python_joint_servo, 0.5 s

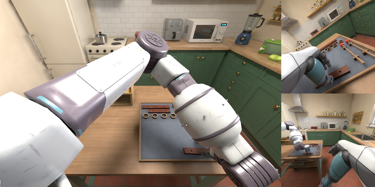R joints 14 58 64 111 116 -102 3, 401 -551 1153, -7 55 -83, 92 36 15, 119, tips 21 -13 152, 30 130 154, 6 130 155. L joints 125 15 -118 120 56 -106 150, 604 7 843, 15 14 -98, -73 -65 -20, 31, tips 22 -32 153, 34 -84 155, 9 -84 155. Torso joints 408. Base. Head 40 38. Camera 212 56 1372, 60 51 -61, 65 -76 0
right.servo_j([0.238, 1.009, 1.111, 1.939, 2.032, -1.774, 0.053])
right.gripper.move(0.119)
right.move_thumb(0.021, -0.013, 0.152)
right.move_index(0.030, 0.130, 0.154)
right.move_middle(0.006, 0.130, 0.155)
left.servo_j([2.178, 0.267, -2.067, 2.101, 0.970, -1.859, 2.610])
left.gripper.move(0.031)
left.move_thumb(0.022, -0.032, 0.153)
left.move_index(0.034, -0.084, 0.155)
left.move_middle(0.009, -0.084, 0.155)
torso.move(0.408)
base.move(0.000, 0.000, 0.000)
head.move(0.706, 0.662)

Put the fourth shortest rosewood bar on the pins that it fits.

left.servo_j([2.171, 0.350, -2.016, 2.113, 0.999, -1.737, 2.521])
